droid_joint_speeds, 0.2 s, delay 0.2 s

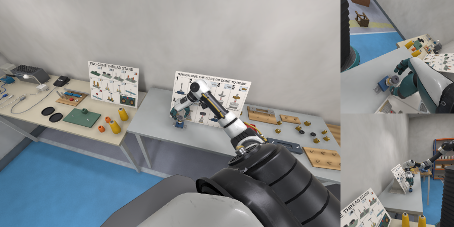R joints 11 43 99 76 -88 -56, 425 -346 93, 0 0 -100, 39 92 0, 42, tips 15 18 124, 24 75 125, 6 76 125, -10 41 66, -21 39 60. Torso joints 440. Base. Head -32 50. Camera 57 -47 688, 54 -34 -77, -53 -85 0

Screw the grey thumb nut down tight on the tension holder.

[-0.02, 0.01, 0.02, 0.01, 0.01, 0.01, 0.55, 0.000, 0.000, 0.000, 0.000, 0.000, 0.000, 0.000, 0.000, 0.000, 0.000, 0.000, 0.000, 0.000, 0.000, 0.000, 0.000, 0.000, 0.000, 0.00, 0.00, 0.00]
